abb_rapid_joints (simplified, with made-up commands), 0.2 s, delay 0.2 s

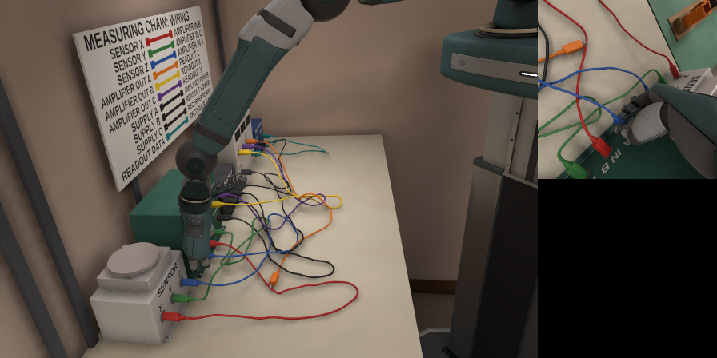R joints 19 84 59 25 -83, 626 -226 51, -12 -59 -80, 46 68 -57, 8, tips 20 38 124, 25 61 125, 4 61 125. Torso joints 848. Base. Camera 751 503 567, -34 -83 -44, -91 41 -9
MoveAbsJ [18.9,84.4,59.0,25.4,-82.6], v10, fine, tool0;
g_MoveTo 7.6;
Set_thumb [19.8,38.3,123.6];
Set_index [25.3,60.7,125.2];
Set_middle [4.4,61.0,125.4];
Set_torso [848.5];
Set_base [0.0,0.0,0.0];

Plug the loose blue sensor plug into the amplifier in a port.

MoveAbsJ [19.4,84.6,57.4,25.9,-82.7], v50, fine, tool0;
g_MoveTo 0.0;
Set_thumb [19.9,71.2,106.4];
Set_index [20.9,42.3,117.4];
Set_middle [4.9,41.6,115.6];
Set_base [-0.1,0.0,0.0];
